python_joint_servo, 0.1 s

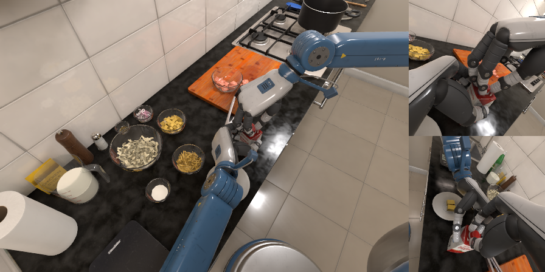R joints 67 20 -87 103 -99 55 158, 531 167 143, 0 0 -100, -19 98 0, 15, tips 17 45 176, 34 77 177, 9 85 178, -15 61 79, -32 59 72. L joints -23 40 -18 127 -3 -24 105, 534 167 93, 40 -79 -46, -89 -45 0, 47, tips 23 -31 177, 30 -99 179, 5 -99 179, -18 -98 173, -40 -93 155. Torso joints 589. Camera 145 383 693, 57 -8 -82, -14 -99 0
right.servo_j([1.171, 0.344, -1.522, 1.804, -1.732, 0.959, 2.760])
right.gripper.move(0.015)
right.move_thumb(0.017, 0.045, 0.176)
right.move_index(0.034, 0.077, 0.177)
right.move_middle(0.009, 0.085, 0.178)
right.move_ring(-0.015, 0.061, 0.079)
right.move_little(-0.032, 0.059, 0.072)
left.servo_j([-0.406, 0.707, -0.313, 2.221, -0.057, -0.412, 1.831])
left.gripper.move(0.047)
left.move_thumb(0.023, -0.031, 0.177)
left.move_index(0.030, -0.099, 0.179)
left.move_middle(0.005, -0.099, 0.179)
left.move_ring(-0.018, -0.098, 0.173)
left.move_little(-0.040, -0.093, 0.155)
torso.move(0.589)

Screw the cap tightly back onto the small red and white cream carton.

right.servo_j([1.164, 0.354, -1.524, 1.832, -1.827, 0.942, 2.914])
right.gripper.move(0.001)
right.move_thumb(0.033, 0.086, 0.159)
right.move_index(0.030, 0.061, 0.171)
right.move_middle(0.007, 0.060, 0.165)
right.move_ring(-0.015, 0.062, 0.079)
right.move_little(-0.031, 0.059, 0.072)
left.servo_j([-0.414, 0.689, -0.308, 2.224, -0.075, -0.416, 1.826])
left.gripper.move(0.032)
left.move_thumb(0.024, -0.075, 0.163)
left.move_index(0.029, -0.071, 0.171)
left.move_middle(0.006, -0.084, 0.174)
left.move_ring(-0.018, -0.094, 0.171)
